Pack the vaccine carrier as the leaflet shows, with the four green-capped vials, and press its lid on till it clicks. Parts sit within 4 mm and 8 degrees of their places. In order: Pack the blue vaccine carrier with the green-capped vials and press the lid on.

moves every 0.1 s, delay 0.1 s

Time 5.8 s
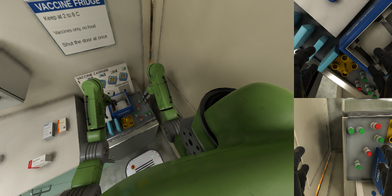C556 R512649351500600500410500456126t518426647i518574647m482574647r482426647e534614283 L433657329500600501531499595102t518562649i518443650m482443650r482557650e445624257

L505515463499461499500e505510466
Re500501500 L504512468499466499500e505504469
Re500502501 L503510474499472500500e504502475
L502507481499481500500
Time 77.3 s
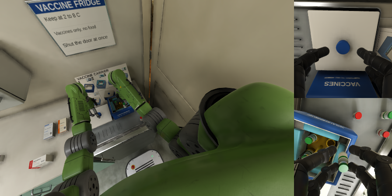C556 R458659349502600499578498437019t518482646i518518647m482516650r482485649e511615294 L399672336500600500457500590047t518531647i518468647m482431647r482551647e431616266

R460499506501476502500
R473499504501483502500
R483499502501489502500
R493499501501494502500
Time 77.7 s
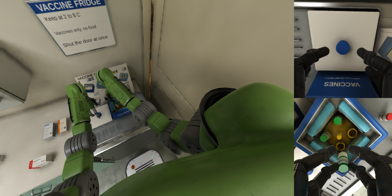C556 R442659351501600500594499465019t518482646i518518647m482516650r482485649e500609300 L400672336500600500457500590047t518531647i518468647m482431647r482551647e432616265

Re499485501
hold
Re500485501
hold
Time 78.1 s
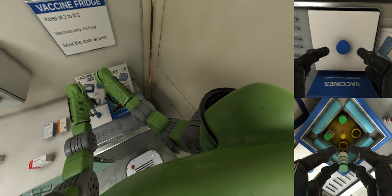C556 R441659351500600501595500468019t518482646i518518647m482516650r482485649e498609301 L399672336500600500457500590047t518531647i518468647m482431647r482551647e431616266

hold
hold
R502500500
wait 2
Re499484501
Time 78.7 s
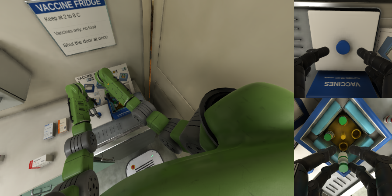C556 R441659352500600501595500468019t518482646i518518647m482516650r482485649e499609301 L399672336500600500457500590047t518531647i518468647m482431647r482551647e432616266

Re499484501
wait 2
R501508498
R502518498
R502527499
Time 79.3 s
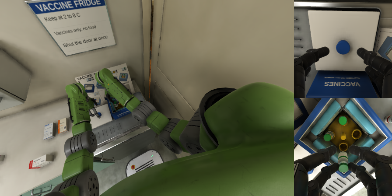C556 R441661351500600500595500468019t518482646i518518647m482516650r482485649e499610300 L399672336500600500457500590047t518531647i518468647m482431647r482551647e432616266

R501530500
R501527499500500500500
R501521499
R501516499
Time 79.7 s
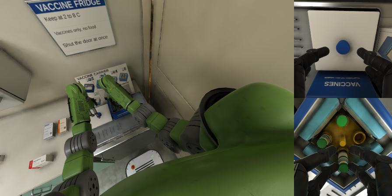C556 R441673351500600500595500468019t518482646i518518647m482516650r482485649e499614300 L399672336500600500457500590047t518531647i518468647m482431647r482551647e432616266

R502512499
R502506499
hold
hold
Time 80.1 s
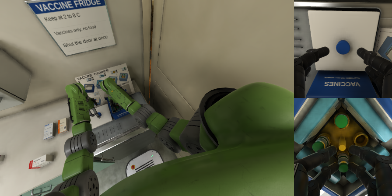C556 R441678351500600500595500468019t518482646i518518647m482516650r482485649e499616300 L399672336500600500457500590047t518531647i518468647m482431647r482551647e432616266

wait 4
R501498499
hold
hold
hold
Rm500493498r500507498
Rm500499500r500501500
Rt500499500i500501500m500501500r500499500
R501497499t500498500i500502500m500502500r500498500
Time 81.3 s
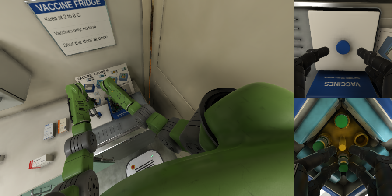C556 R441678351500600500595500468019t518482646i518518647m482516650r482485650e500616300 L399672336500600500457500590047t518531647i518468647m482431647r482551647e432616266

R501489499t500497500i500503500m500502499r500498499
R502481499t500496500i500504500m500502499r500498499
R507475498500499500500t500496500i500504500m500506498r500494498
R515475497500498500500t500498500i500502500r500494498
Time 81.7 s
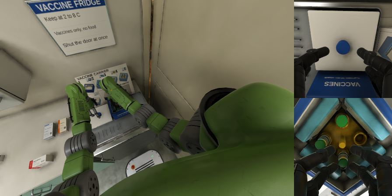C556 R441674351500600501595500468025t518479647i518521647m482518649r482482649e500615300 L399672336500600500457500590047t518531647i518468647m482431647r482551647e432616266

R530484494499495500500t500501500i500499500m500503498r500496498
R545493492499493499500m500500499r500499499
R555499490499491499500i500499500m500499499
R559500490500491499500r500501500
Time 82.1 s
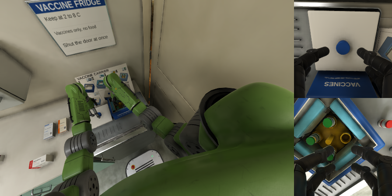C556 R455666349500600501597501475027t518478647i518521647m482522647r482478647e512618293 L400672336500600500457500590047t518531647i518468647m482431647r482551647e432616266

R560504490500491499500
R560509489499490499500
R557515490499490499500
R552518491499491499500
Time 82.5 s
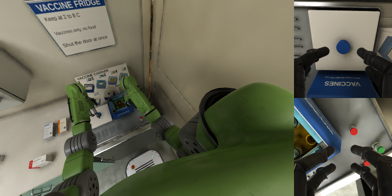C556 R480669345499600501599501489026t518479647i518521647m482522647r482478647e527622283 L399672336500600500457500590047t518531647i518468647m482431647r482551647e431616266

R544518492499493499500
R536516493500494499500
R526512495500496499500
R517507496500497499500
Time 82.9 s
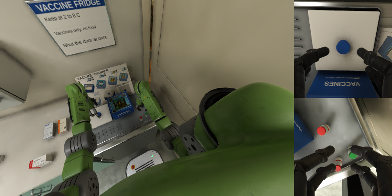C556 R495675343499600500600501498026t518479647i518521647m482522647r482479647e533625276 L399672336500600500457500590047t518531647i518468647m482431647r482551647e431616266

R508503497
hold
R500500499
hold
